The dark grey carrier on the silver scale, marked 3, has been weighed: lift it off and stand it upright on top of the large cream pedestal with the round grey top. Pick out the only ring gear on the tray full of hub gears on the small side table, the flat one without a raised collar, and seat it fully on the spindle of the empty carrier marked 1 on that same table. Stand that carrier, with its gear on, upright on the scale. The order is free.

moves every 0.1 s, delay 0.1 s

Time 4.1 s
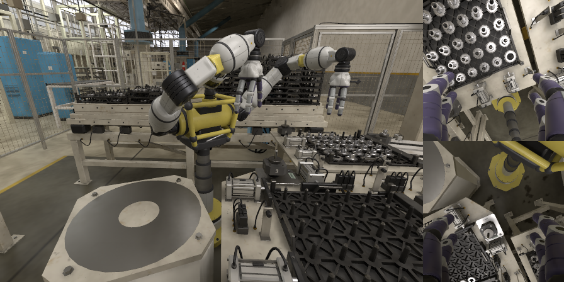C520 R550545528500600500546500589202t529383735i529616735m471616735r471384735e464516469 L704559585500600500454500411202t529617735i529383734m471383734r471617734e646491686

hold
R500499500 L500499500
R500495500e500495501 L500495500e499495500
R500489501e499489501 L500489500e499489500
R499484501e499483501 L500483501e499483501
R499481501e499480501 L499480501e499480501
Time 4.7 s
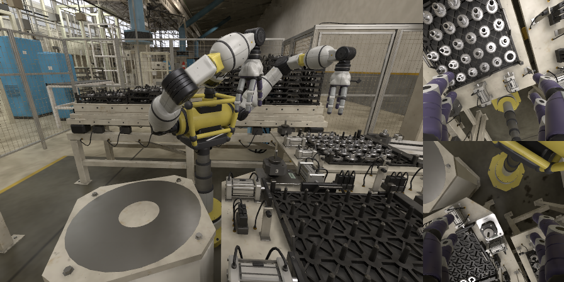C520 R550543528500600500546500589202t529383735i529616735m471616735r471384735e464514469 L704557585500600500454500411202t529617735i529383734m471383734r471617734e645489686

R500478500e499478502 L500478500e498478500
R501473500e500476504 L500474499e497477498
R500475500e500478503 L500475500e498478499
R500476500e499478502 L500476500e498478500
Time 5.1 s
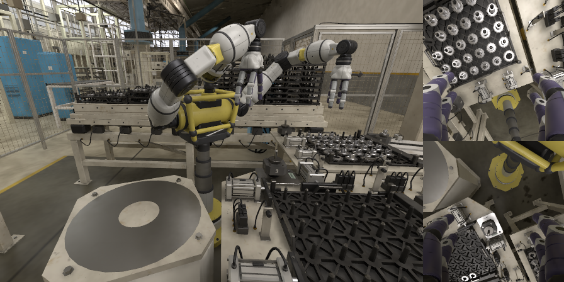C520 R550533529500600500546500589202t529383735i529616735m471616735r471384735e464505470 L704547585500600500454500411202t529617735i529383734m471383734r471617734e645480686

R500481499e499480500 L500481500e499479500
R501480499e499479500 L500480500e499478500
R500479500e499478501 L500479500e499478500
R500479501e499479501 L500479500e500479500
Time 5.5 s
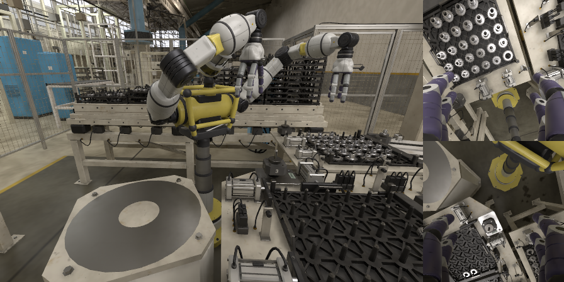C520 R550524528500600500546500589202t529383735i529616735m471616735r471384735e464496471 L704538585500600500454500411202t529617735i529383734m471383734r471617734e644471686

R500480500e499480500 L500480500e500480500
R501480499e499479500 L500480499e500479500
R500479500e500479500 L500479500e499478500
R499479500e500479500 L500479500e499478500
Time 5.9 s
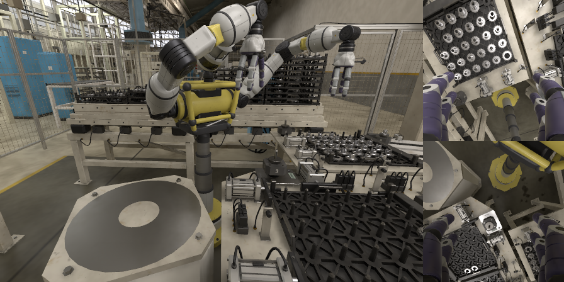C520 R551515528500600500546500589202t529383735i529616735m471616735r471384735e464486471 L704529585500600500454500411202t529617735i529383734m471383734r471617734e644462685

R500479500e500479500 L500478500e500478500
R500478500e500478500 L500479500e500478500
R500478500e500478500 L500478500e500478500
R500478500e499478500 L500479500e500478500
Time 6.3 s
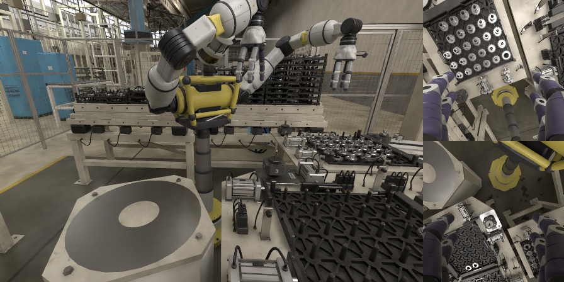C520 R550506528500600500546500589202t529383735i529616735m471616735r471384735e464478471 L704520585500600500454500411202t529617735i529383734m471383734r471617734e644453685

R500478500e500478500 L500478500e500478500
R500478500e500478500 L500478500e500478500
R500479500e500479500 L500479500e500479500
R500479500e499478500 L500479500e500478500
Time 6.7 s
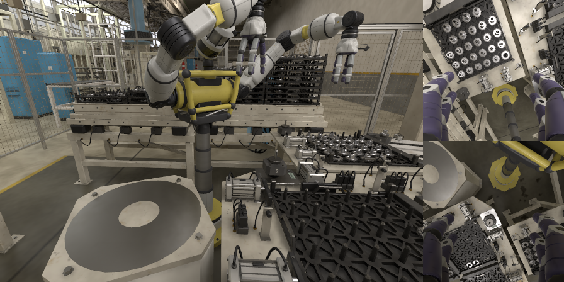C520 R550497529500600500546500589202t529383735i529616735m471616735r471384735e463468471 L704511585500600500454500411202t529617735i529383734m471383734r471617734e644443685

R500480500e499479500 L500479500e500479500
R500480500e500479500 L500480500e500479500
R500483500e500481499 L500483500e500480501
R500488500e499484498 L500488500e501483501
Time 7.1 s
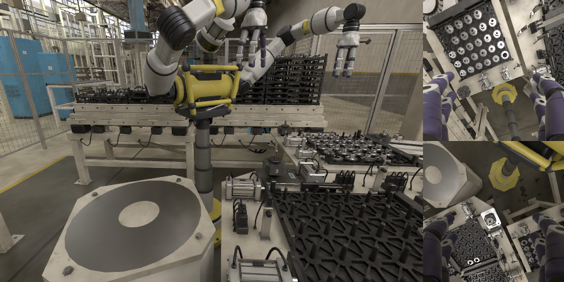C520 R550488528500600500546500589202t529383735i529616735m471616735r471384735e463459471 L704502585500600500454500411202t529617735i529383734m471383734r471617734e644434685

R500493500e499491498 L500493500e501489501
hold
hold
hold
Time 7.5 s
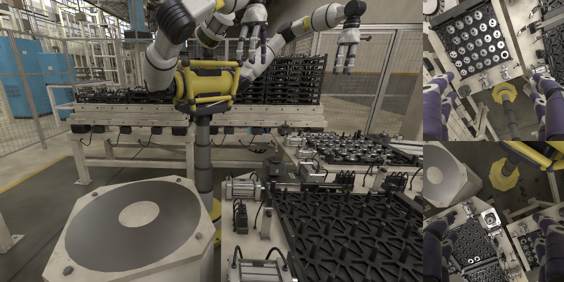C520 R550485529500600500546500589202t529383735i529616735m471616735r471384735e463455470 L704499585500600500454500411202t529617735i529383734m471383734r471617734e644429686

hold
R500499500
R502504499500501500500t500509500i500491500m500491500r500509500e498498500 L500502503t500490500i500510500m500510500r500490500
R505514496500504500500t500512500i500488500m500488500r500512500e492494500 L500510510501499502500t500488500i500512500m500512500r500488500e510512512
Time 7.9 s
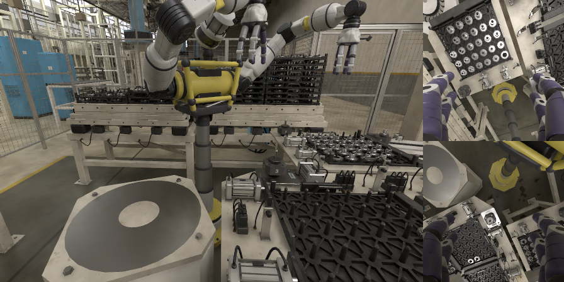C520 R550485529500600500546500589202t529383735i529616735m471616735r471384735e463455471 L704499585500600500454500411202t529617735i529383734m471383734r471617734e644430686

R509524494500508500500t500511500i500489500m500489500r500511500e485488501 L498519518501498503500t500489500i500511500m500511500r500489500e517521519
R514533491500513500500t500508499i500490499m500489499r500510499e478481504 L498528526502497504500t500493500i500511500m500511500r500489500e515522525
R515540488500515499500t500506500i500489500m500489500r500511500e479482504 L496531532502497505500t500494500i500511500m500511500r500489500
R514545486500515499500t500505500i500489500m500489500r500511500e487496497 L494533537503497506500t500495500i500511500m500511500r500489500
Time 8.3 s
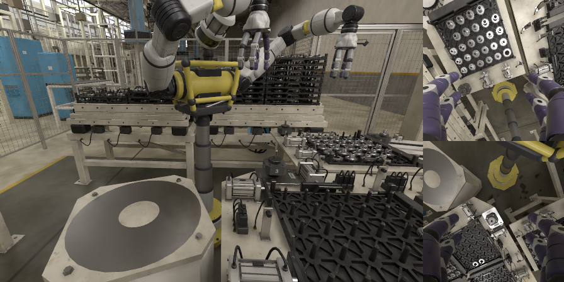C520 R554494526499600500555501583180t529397735i529602735m471602735r471398735e458450472 L703506592497600502457500410180t529603735i529398735m471398735r471602735e649436693

R515549486501515498500t500506500i500488500m500488500r500512500e496510490 L494534539503497507500t500494500i500511500m500511500r500489500e503514529
R517553487501516498500t500507500i500489500m500489500r500511500e501517488 L495538540503497507500t500493500i500511500m500511500r500489500e503515529
R517553488500515498500t500508500i500496500m500496500r500504500e504518489 L494539540503497506500t500492500i500504500m500504500r500496500
R517552488500515499500t500509500i500496500m500496500r500504500e506518490 L493539540503497506500t500492500i500504500m500504500r500496500
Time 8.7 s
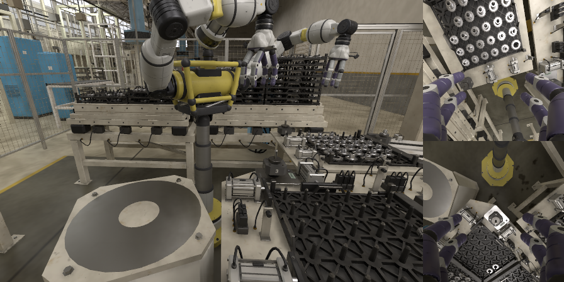C520 R561515520499600500573501568156t529405735i529587735m471587735r471413735e457452470 L700521608489599504461499408157t529595735i529412735m471412735r471588735e651443707

R518552485500515499500t500509500i500497500r500503500e507519491 L493539540503496506500t500491500i500503500m500503500r500497500
R519550483500515498500t500501500i500492500m500492500r500508500 L492539537503496506500t500499500i500507500m500507500r500493500
R518550484499515498500t500499500i500498500m500499500r500502500e511529488 L490540538503497507500t500501500i500502500m500502500r500498500
R517550485499515499500t500503500i500493500m500493500r500507500e511528489 L490537538503497507500t500501500i500502500m500502500r500498500
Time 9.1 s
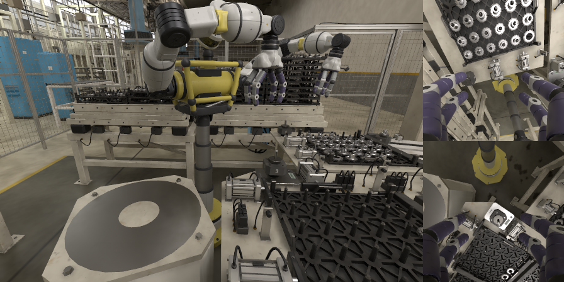C520 R568537515499600501586501550142t529415735i529583735m471583735r471417735e461460467 L697537625481598506466499406143t529585735i529417735m471417735r471583735e653455722

R517553485500515499500t500504500i500502500m500502500r500498500e510524492 L492536539503497506500t500488500i500515500m500515500r500485500
R517553484500515499500 L493538541503497506500t500497500i500501500m500501500r500499500
R516550485499515498500i500504500m500504500r500496500 L493539541503497506500t500499500i500496500m500496500r500504500e497526526
R517551486499515498500 L494538543504497506500e494518523
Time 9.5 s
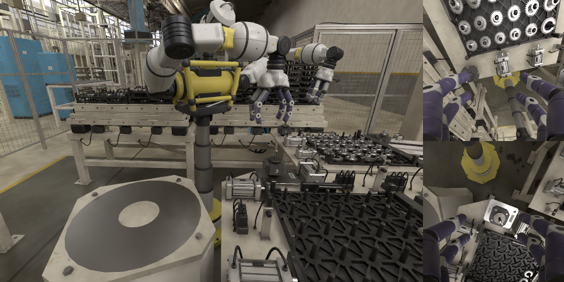C520 R575558508499600501595501530138t529417735i529581735m471581735r471419735e467471463 L692553641472596507471499404128t529580735i529427735m471427735r471574735e654469736

R516550488499515499500 L495536543504497506500e491511520
R514545489499515499500 L496537541503497505500e490505516
R512538491499513498500 L496538541503497505500e490501513
R509528493499511498500 L496537541503497505500e491498510
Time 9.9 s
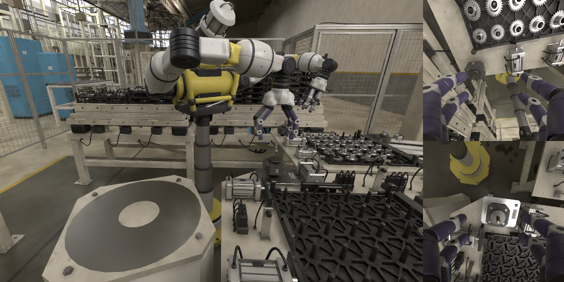C520 R582579503499600501600501507140t529417735i529582735m471583735r471418735e473480463 L690570658464593508476499403140t529583735i529418735m471418735r471582735e650476745

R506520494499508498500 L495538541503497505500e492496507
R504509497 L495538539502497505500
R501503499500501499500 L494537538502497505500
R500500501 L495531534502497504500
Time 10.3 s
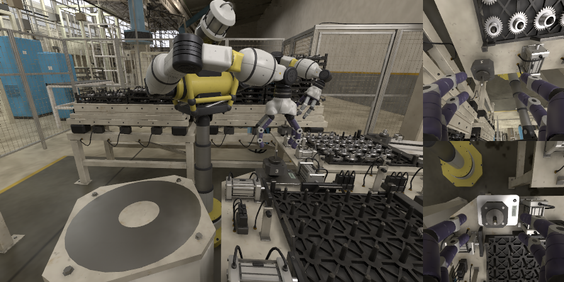C520 R585588500500600500600500495140t529417735i529583735m471583735r471418735e475484462 L687586675455589508480499402140t529583735i529417735m471417735r471583735e647476749

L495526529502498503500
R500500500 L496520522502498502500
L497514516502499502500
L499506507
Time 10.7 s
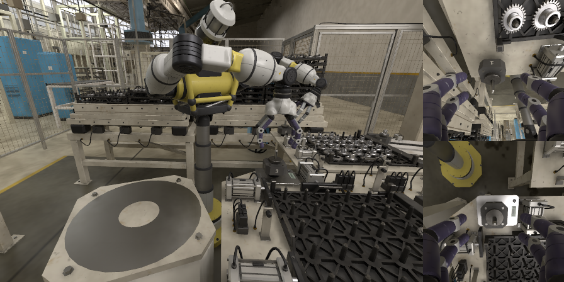C520 R585588500501600500600499495140t529417735i529583735m471583735r471418735e475484462 L684598688448585507485499401140t529583735i529417735m471417735r471583735e646476751

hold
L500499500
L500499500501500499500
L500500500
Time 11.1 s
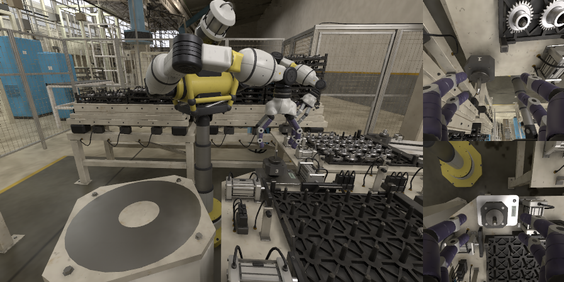C520 R585588500501600500600500495140t529417735i529583735m471583735r471418735e475484462 L684599690448585508485500401140t529583735i529417735m471417735r471583735e646477751

hold
R500504500 L501502503
R500514500 L503505509500499500500
R500527500 L504511517
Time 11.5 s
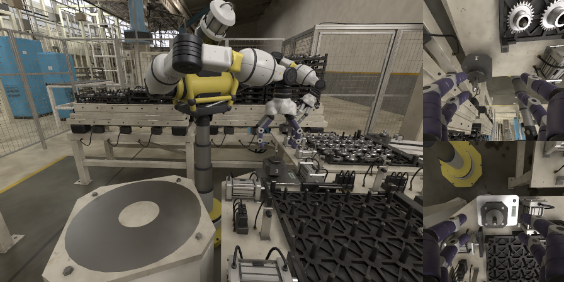C520 R585588500501600500600499495140t529417735i529583735m471583735r471418735e475484462 L684599690448585508485500401140t529583735i529417735m471417735r471583735e646476751

R500537500e506516498 L505517524500498500500
R501541500e507517499 L504522525500498500500
R501544501 L499528524500498500500
R501542500 L491532517
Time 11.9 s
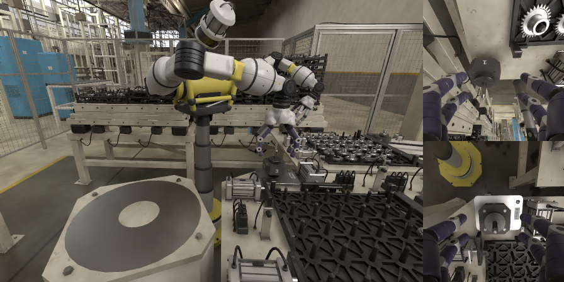C520 R585602500500600500600500495140t529417735i529583735m471583735r471418735e477491461 L686606699447585506488500401140t529583735i529417735m471417735r471583735e646477751

R501534500 L484532508
R500526501e505512500 L481530503
R500517501 L483526501
R501510501 L487520502
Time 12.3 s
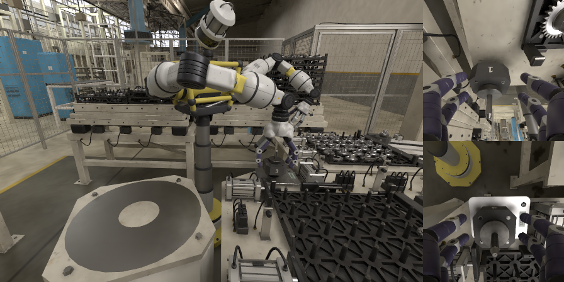C520 R585618501500600500600500495140t529417735i529583735m471583735r471418735e480500461 L680619704446584506488500401140t529583735i529417735m471417735r471583735e646479752

R500505500 L491514501
L495508502
hold
hold
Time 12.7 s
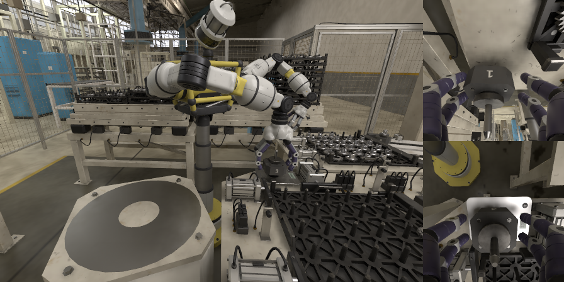C520 R585621501500600500600500495140t529417735i529583735m471583735r471418735e480501461 L676626704447585506488500401140t529583735i529417735m471417735r471583735e647480752

hold
hold
Rt500512500i500491500m500491500r500509500 L503501504t500488500i500509500m500509500r500491500
R500499500t500514500i500488500m500488500r500512500 L504501508t500486500i500511500m500511500r500489500
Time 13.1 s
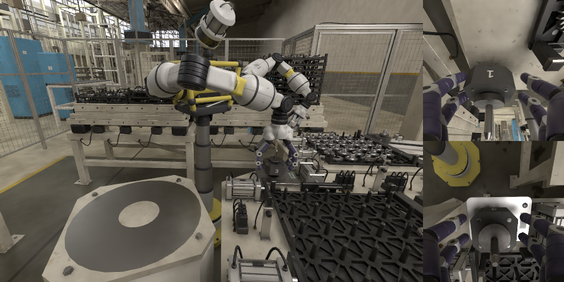C520 R585620501500600500600500495140t529417735i529583735m471583735r471418735e480501461 L676626705447585506488500401140t529583735i529417735m471417735r471583735e647480752

R500494501i500488500m500488500r500512500 L503501506i500511500m500511500r500489500
R500486502i500488500m500488500r500512500 L501499502i500512500m500512500r500488500
R501477501t500502500i500488500m500488500r500512500 L500494500t500498500i500512500m500512500r500488500
R501469499t500503500i500501500m500501500r500505500e497483502 L499487499t500497500i500511500m500511500r500489500
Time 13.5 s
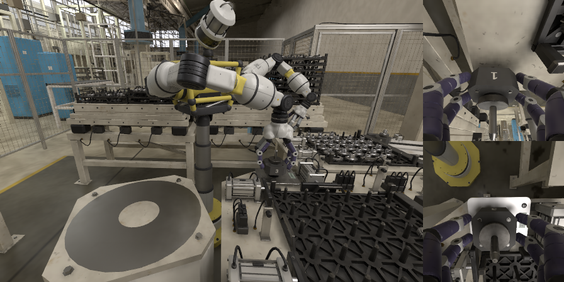C520 R585618501501600500600499495114t529431735i529570735m471570735r471431735e479499461 L677626707447585506488500401114t529570735i529430735m471430735r471570735e647480752

R498457499i500499500m500499500r500501500e493475502 L496480494500502500500t500490500i500499500m500498500r500501500
R493447499t500505499i500492499m500492499r500508499e488470501 L490475488500506500500t500492499i500513498m500513498r500486498
R483451494t500505499i500488499m500488499r500510499e480474496 L478479478500511500500t500483498i500529496m500528496r500471496
R473461488t500504500i500497500m500497500r500504500e471478491 L466486469501516500500t500479496i500547491m500540492r500460492
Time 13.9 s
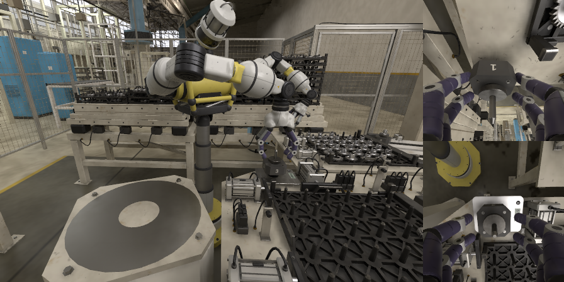C520 R584601501501600500600499495106t529434735i529565735m471566735r471437735e476490461 L676619705448585508485500401108t530564735i529431735m471434735r471564735e644476752

R462475482t500503500i500496500m500496500r500504500e462484486 L457491461501520501500i500543492m500528494r500473494
R453484478t500513499i500483498m500483498r500515498e454490482 L453491455500522501500t500473496m500515497r500485497
R446493476t500502500i500500501m500499500r500498500e449496481 L454492453499520502500t500478497i500532495m500496502r500500501
R443497475i500505501m500504501e446498482 L456492450499518502500t499483498i500524497m500488504r500507502
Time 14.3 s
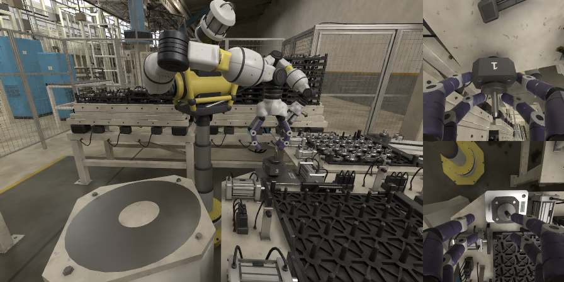C520 R570588495502600499600498495088t529441734i529555734m471555734r471447734e459482455 L660616690453585523458502409105t530567735i529436735m471466729r471534730e646475750

R444499476t500495501e447500485 L458492452500513502500t499487499i500520498m500483504r500512502
R446498475e447501487 L457492451499509503500t499489499i500517498m500488502r500513502
R445499475e447501490 L457488451t500491499i500514498m500492501r500511502
R447501475e449504492 L458484452499498503500t500492500i500513499m500495501r500508502
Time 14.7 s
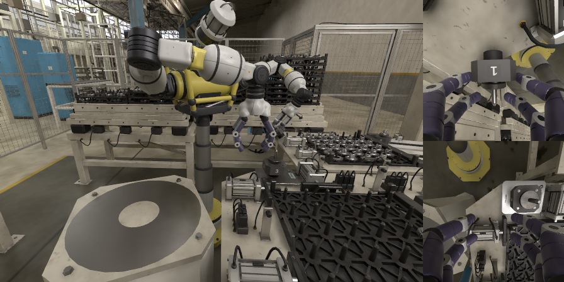C520 R547587484503600500600497495093t529440734i529559735m471559735r471441734e434481448 L641613671460586533439502421106t530567735i529435735m471452733r471544732e655489746

R448502477500500503500e451504495 L463484452499493503500t500489499i500517498m500500501r500501500
R449502479e451505497 L467485451499490503500t500485499i500523497m500506499r500494499
R453502482e455505499 L471491454499489503500t500499500i500497500m500492500r500509500
R456502480e457505501 L471492453500489503500r500511501
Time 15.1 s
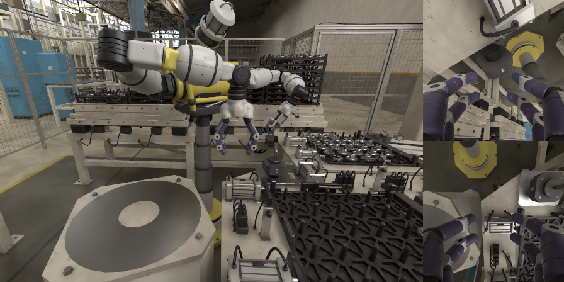C520 R525587475503600500600497495093t529441734i529559735m471559735r471441734e411483446 L625607651458586530445502417080t530556734i529450733m471450734r471548733e663512741

R508500503500500500500e509499500 L505501507500502500500m500490501
hold
hold
L504501507
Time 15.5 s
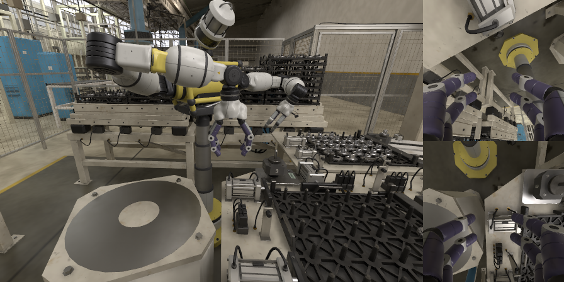C520 R522587474504600500600496495094t529441735i529560735m471559735r471441734e406484445 L623606646458586529447503415093t530560734i529441734m471441734r471559734e665521739

hold
hold
hold
L500500500
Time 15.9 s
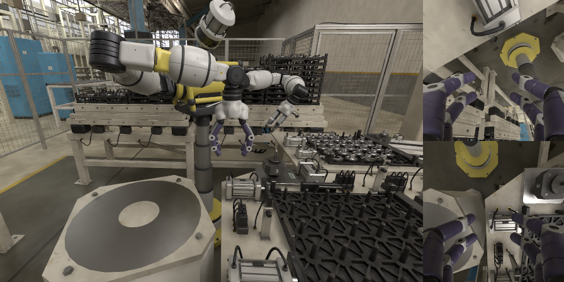C520 R522587474503600500600497495094t529441735i529560735m471559735r471441734e407484446 L624606647458586528446501416093t530559734i529440734m471441735r471559734e664516740

R499501499
L500500500
hold
hold
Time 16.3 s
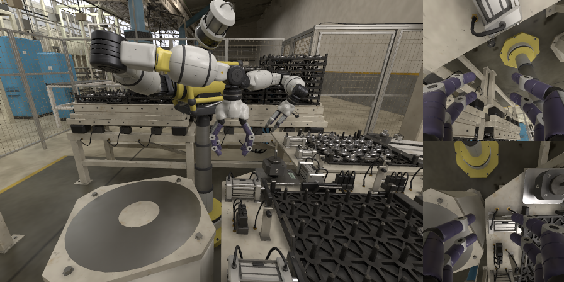C520 R522587474502600500600497495094t529441735i529560735m471559735r471441734e407484445 L624606647458586528446501416093t530559734i529440734m471441735r471559734e664516740

L500500500
R501500500t500498500i500502500m500503500r500497500 Lt500502500i500498500m500497500r500503500
R508498503t500486500i500514500m500514500r500486500 L496503494500503499500t500514500i500486500m500485500r500515500
R517495507t500477500i500523500m500524500r500476500 L491506486499507498500t500526500i500474500m500474500r500526500
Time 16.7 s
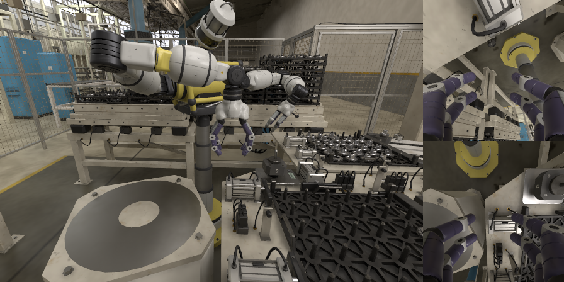C520 R522587474503600500600497495094t529440735i529560735m471559735r471441734e407484445 L624606648457586528447501415094t530560734i529440734m471440735r471559734e664516740

R524493510r500480500 L488510479498511497500t500527500i500471500m500471500r500529500e513570471
R528491513500499500500 L486512475497514497500t500519500e513572462
R528491514500499500500t500497500 L483512472497516496500e514565453
R532490514 L480512469497516496500e514554447
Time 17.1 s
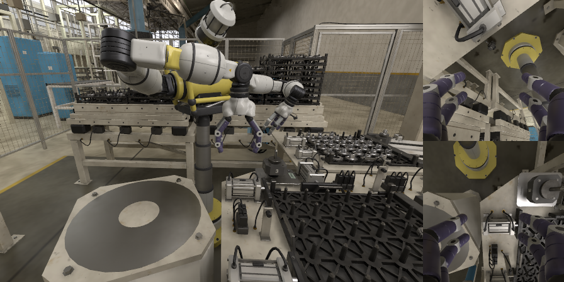C520 R531584478502600500600498496138t529418735i529582735m471582735r471418734e417482446 L620610641464588530436501423153t530589735i529411735m471411735r471589735e668539731

R537488517 L479514467496516496500e513541444
R540486518500499499500 L478516466496516497500e512531442
R544486519 L478518462495517497500e511522440
R545489518500499499500 L478520459494518498500e510513441
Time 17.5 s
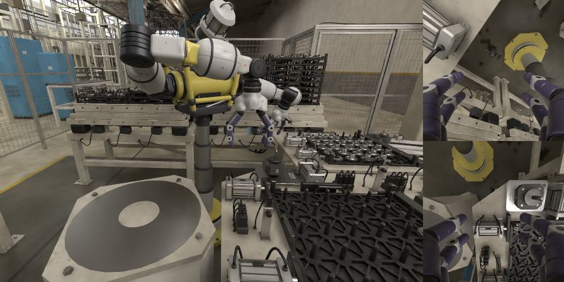C520 R546579485501600500600499496140t529417735i529582735m471583735r471417734e434478449 L612616627478591534419502441158t530592735i529408735m471408735r471591734e674559706

R550491520 L475520456492519498500e510504440
R552493523500499498500e548496518 L474518456491519499500e508495441
R552500524e549500519 L475517458491520499500e507487444
R550508523499499498500e547505519 L476518460491520500500e506481450
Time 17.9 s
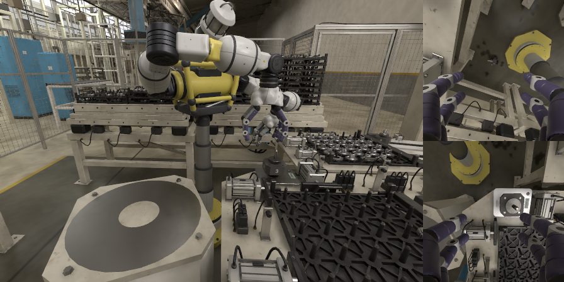C520 R566575493499600501600501497140t529417735i529582735m471583735r471417734e456476456 L602624610491594532406503465158t530592735i529408735m471408735r471591734e678563677

R540521517e537513514 L477518463490520501500e504478457
R527531510499499497500e524517507 L480515468490519502500e501486468
R513532504500499497500e510516499 L483512474491516503500e499496481
R504526501500499497500 L487509481493512503500
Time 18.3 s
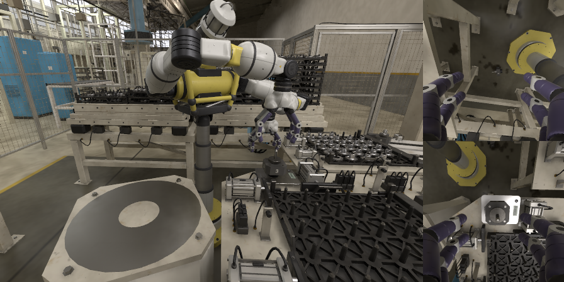C520 R583582501498600500600503499140t529417735i529583735m471583735r471417734e475481463 L594632594502597524400503496158t530592735i529408735m471408735r471591734e678557653

R500515500 L493506490494506502500
L497502497496501502500
R499501499
hold
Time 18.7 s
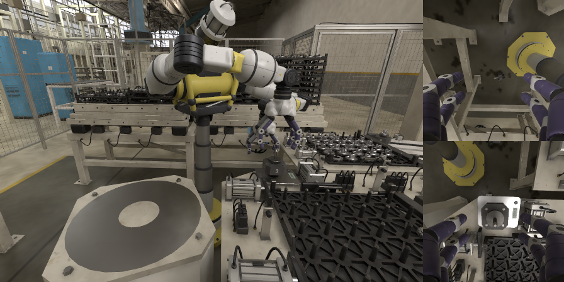C520 R584589501499600500600501499140t529417735i529583735m471583735r471417734e476484462 L590634588503598518400502508158t530592735i529408735m471408735r471591734e677558648

hold
R500500500
R500504501
R500514501
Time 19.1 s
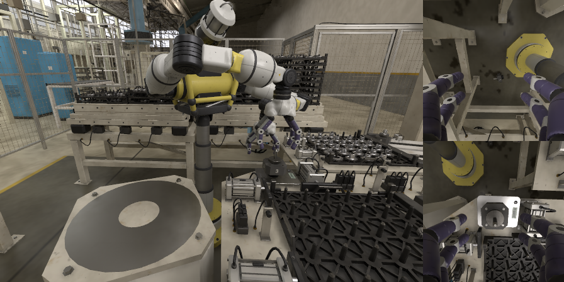C520 R584590501500600500600500499140t529417735i529583735m471583735r471417734e475484462 L590634588502598517400501507158t530592735i529408735m471408735r471591734e678558650

R499526500
R499535499e503515497
R501541500500501499500e505517498
R503542501e507520499
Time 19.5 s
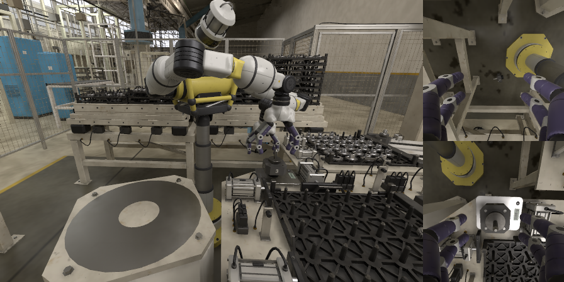C520 R584599501500600501600500499140t529417735i529583735m471583735r471417734e476489461 L590634588502598517400501507158t530592735i529408735m471408735r471591734e678558650

R503539500500501499500e507520499
R501532499
R500523499499501499500 L500500500
R500515500499501499500
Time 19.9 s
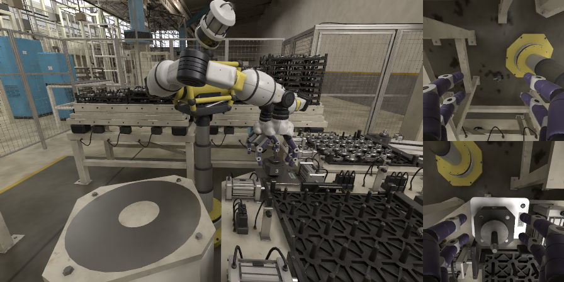C520 R585616501500600501600500498140t529417735i529583735m471583735r471417734e480497461 L590634588502599517400501507158t530592735i529408735m471408735r471591734e678558650

R500510500
R500504499
hold
hold
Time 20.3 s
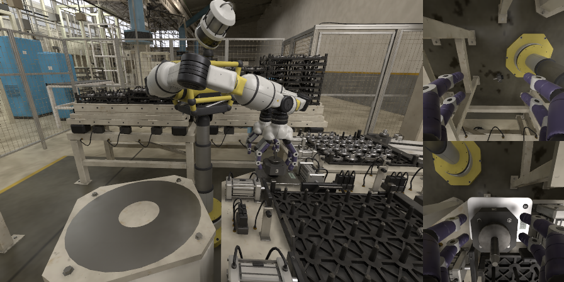C520 R585620501500600500600500497140t529417735i529583735m471583735r471417734e480500461 L590634588502598517400501507158t530592735i529408735m471408735r471591734e678558650

hold
Rt500513500i500490500m500490500r500511500
Rt500515500i500489500m500489500r500513500
Rt500512500i500489500m500489500r500513500
Ri500489500m500489500r500512500
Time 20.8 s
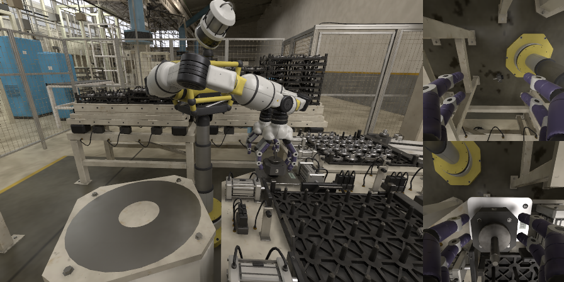C520 R585620501501600500600499497122t529428735i529575735m471576735r471425734e480500461 L590634588502598517400501507158t530592735i529408735m471408735r471591734e678558650

Ri500488500m500488500r500511500
Rt500502500i500498500m500489500r500505500
Rt500499500m500499500r500501500
Rt500505499i500491499m500491499r500510499
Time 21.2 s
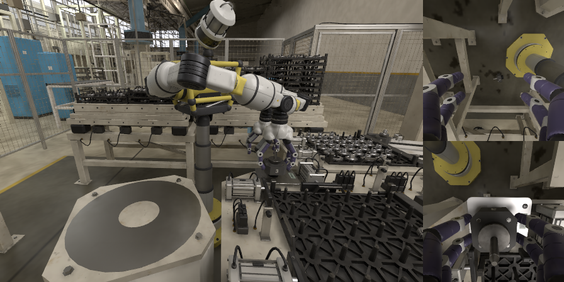C520 R585620501501600500600499497111t529432735i529568735m471568735r471434734e480500461 L590634588502598517400501507158t530592735i529408735m471408735r471591734e678558650

Rt500515498i500476497m500477497r500525497
Rt500525496i500461493m500461493r500539493
Rt500525496i500459492m500459492r500542492
Ri500460493
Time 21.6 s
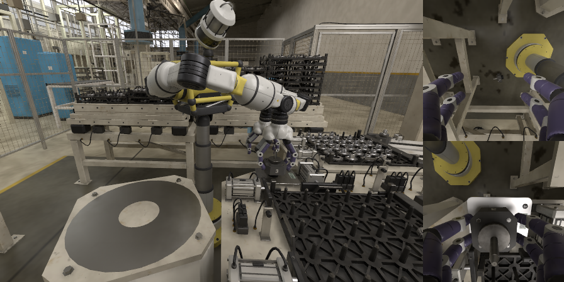C520 R585620501501600500600499497106t529435734i529567734m471567734r471436734e480500461 L590634588502598517400501507158t530592735i529408735m471408735r471591734e678558650

Rm500460493
hold
R500497500
R500493500
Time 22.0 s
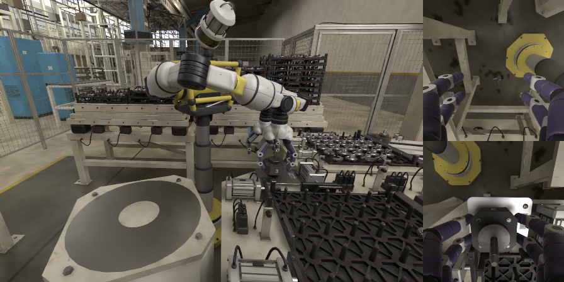C520 R585620501500600500600500497105t529436734i529566734m471567734r471436734e480500461 L590634588502598517400501507158t530592735i529408735m471408735r471591734e678558650

R500486500
R500479499
R499475499e495486500
R499473500e496485501
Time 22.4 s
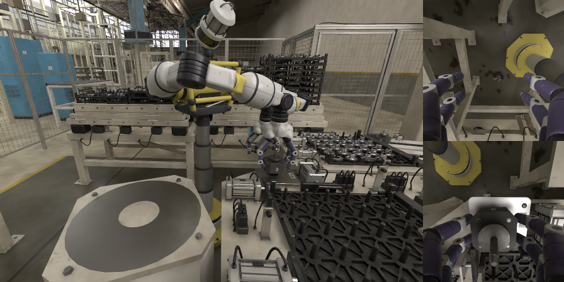C520 R585617501500600500600500497105t529435734i529566734m471566734r471436734e479498461 L590634588502598517400501507158t530592735i529408735m471408735r471591734e678558650

R500477501e497488501
R500486501e499493501
Re501498501
hold
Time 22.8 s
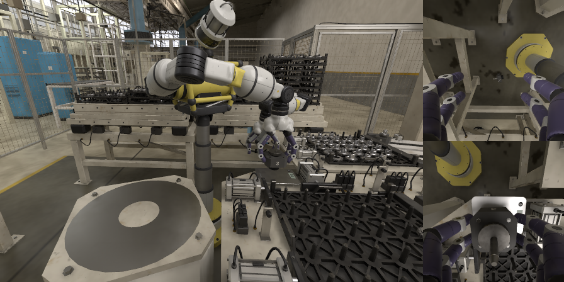C520 R585609501501600500600499497105t529435734i529566734m471566734r471436734e478494461 L590634588502598517400501507158t530592735i529408735m471408735r471591734e678558650

hold
R500486500
R500474499e497486502
R497460496e491478501
